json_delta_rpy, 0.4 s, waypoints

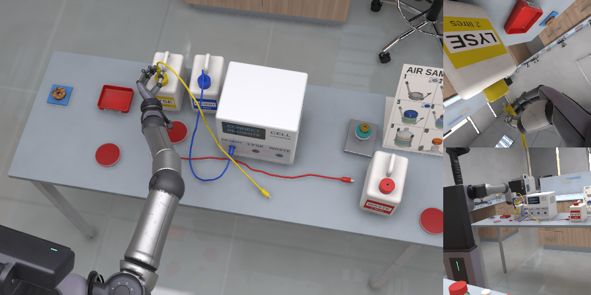R 784 -195 1055, 86 -50 9, 51 85 -13, 10, tips 14 29 104, 18 52 105, 3 51 105, -10 44 101. Base. Camera -174 -448 2538, 42 4 -91, -3 -100 -6

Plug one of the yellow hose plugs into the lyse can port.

{"arm": {"position": {"x": 0.2, "y": -0.7, "z": -9.6}, "rotation": {"roll": 1.3, "pitch": 1.3, "yaw": 0.0}, "grip": 0.00, "thumb": {"thumb_x": 0.5, "thumb_y": 15.1, "thumb_z": -5.7}, "index": {"index_x": -0.8, "index_y": -10.0, "index_z": -2.9}, "middle": {"middle_x": 0.4, "middle_y": -4.5, "middle_z": -1.8}, "ring": {"ring_x": 0.0, "ring_y": -0.2, "ring_z": -0.1}}, "base": {"forward": -0.1, "left": 0.0, "turn_left": 0.0}}
